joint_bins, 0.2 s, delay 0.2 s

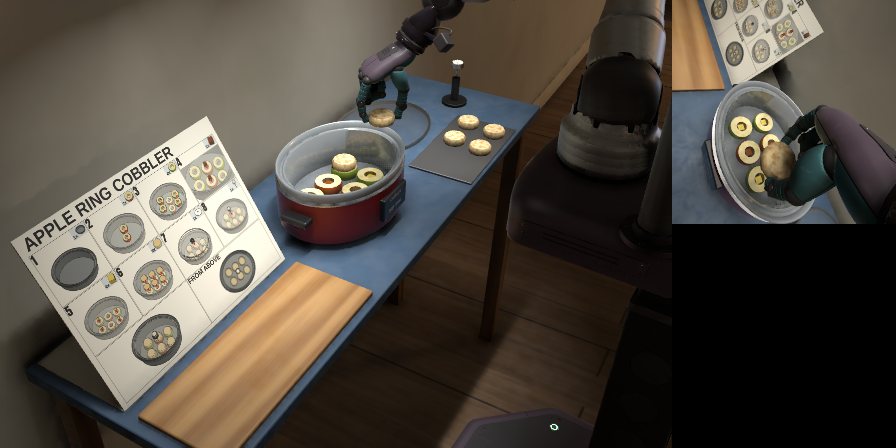R joints 74 58 73 113 -43 30 -33, 488 -49 219, 0 -1 -100, 70 71 -1, 30, tips 15 15 124, 15 75 125, 6 45 63, -10 42 56, -22 41 51. Torso joints 780. Base. Camera -172 1027 890, 47 -66 -59, -82 -57 -2

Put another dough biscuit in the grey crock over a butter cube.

100 127 109 125 123 112 142 39 128 128 128 128 128 128 128 128 128 128 128 128 128 128 128 128 128 128 128
